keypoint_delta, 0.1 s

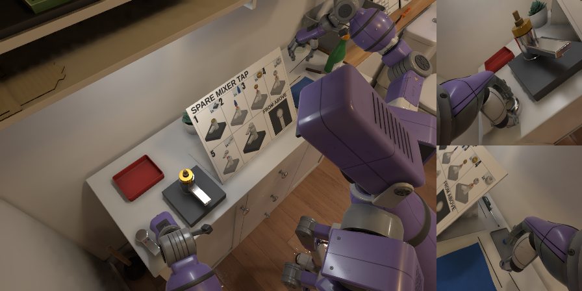R 316 667 890, 0 100 0, -98 0 20, 38, tips 15 20 124, 24 73 126, 7 74 125, -10 40 66. L -152 809 247, 0 100 0, 62 0 -79, 41, tips 15 -18 124, 24 -73 125, 7 -73 125, -10 -43 56. Camera 825, -1 82 57, 100 2 0

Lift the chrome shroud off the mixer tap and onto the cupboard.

R500500500504500499496500501t500500500i500500500m499499500r500500500 L500500500502500496498500504t500501500i500499500m500499500r500501500
